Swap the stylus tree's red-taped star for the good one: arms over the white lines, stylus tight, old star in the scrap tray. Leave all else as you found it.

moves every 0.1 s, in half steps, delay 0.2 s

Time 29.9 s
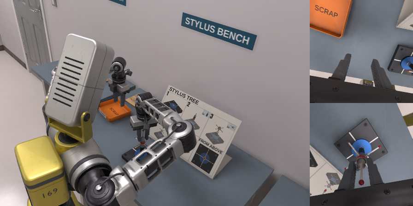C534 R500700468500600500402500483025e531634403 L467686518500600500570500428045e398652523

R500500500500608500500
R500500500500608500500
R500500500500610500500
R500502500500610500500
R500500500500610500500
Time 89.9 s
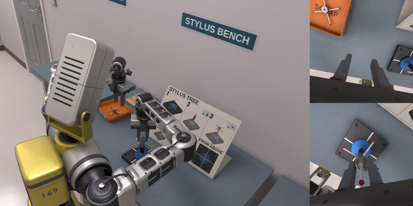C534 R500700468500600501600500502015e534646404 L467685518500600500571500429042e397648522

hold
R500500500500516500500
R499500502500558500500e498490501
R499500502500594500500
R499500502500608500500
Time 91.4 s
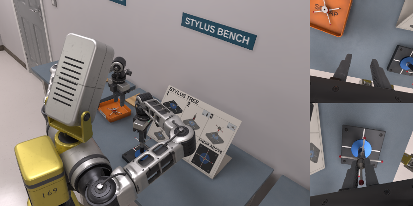C534 R500700468500600500450500414015e532640404 L467685518500600500571500429042e397648522

R500500500500610500500
R500500500500610500500
R500500500500610500500
R500502500500610500500e494480500
R500502500500610500500
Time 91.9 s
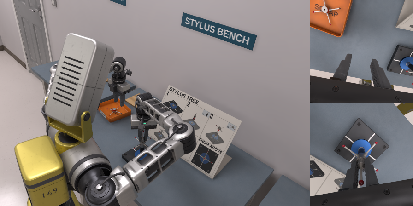C534 R500700468500600500400500508015e531636404 L467685518500600500571500429042e397648522

R500502500500610500500
R500502500500608500500
R500502500500600500500
R500502500500590500500
R498500499500580500500
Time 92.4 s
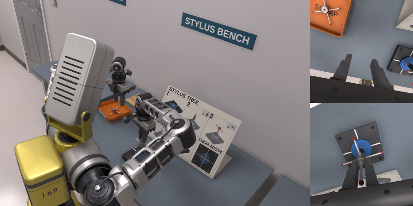C534 R500700468500600500451500587015e530631404 L467685518500600500571500429042e397648522

R498500501500572500500
R499500502500564500500
R500500500500560500500
R500500500500556500500
R500500500500552500500
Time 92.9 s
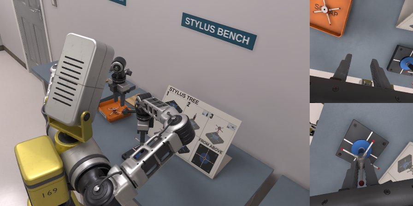C534 R500700468500600500514500599015e528628404 L467685518500600500571500429042e397648522

R500500500500546500500
R500500500500538500500
R500500500500522500500
hold
hold
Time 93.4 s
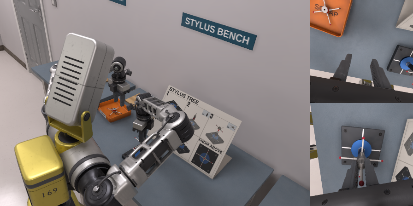C534 R500700468500600500548500588015e527626404 L467685518500600500571500429042e397648522

R500500500500500500525
hold
hold
hold
hold
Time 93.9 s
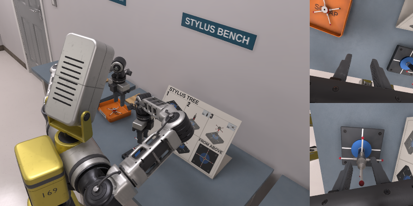C534 R500700468500600500548500588040e527626404 L467685518500600500571500429042e397648522

R501486498
R501468498
R501444498
R500424500
R498412493500498500500
R494410486500496500500
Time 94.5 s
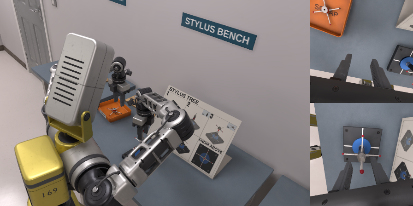C534 R500689468500600500548500588040e526621402 L467685518500600500571500429042e397648522

R489430472500486500500
R486456461500472500500
R483474449500466500500
R483480443500466500500
R483484443498466499500e513486460
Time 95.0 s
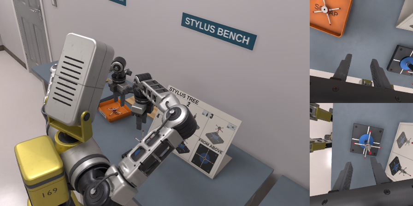C534 R497673459500600501532499595040e527614393 L467685518500600500571500429042e397648522

R483488449498468499500e510488465
R488492461498476501500
R491494473499484502500
R494496486
R497498497500498500500
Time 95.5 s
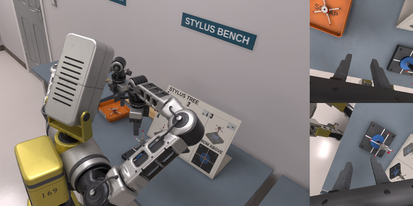C534 R493670447500600500507500600040e530611385 L467685518500600500571500429042e397648522

R500500500
hold
hold
hold
hold
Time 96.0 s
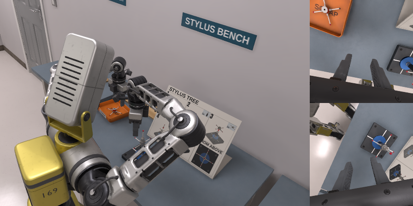C534 R493670447500600501506499600040e530611385 L467685518500600500571500429042e397648522

hold
hold
hold
hold
hold
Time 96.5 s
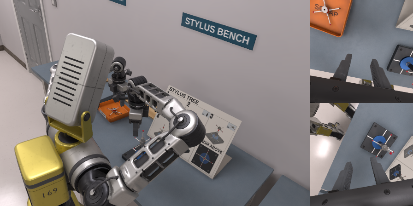C534 R493670447500600500507500600040e530611385 L467685518500600500571500429042e397648522

done
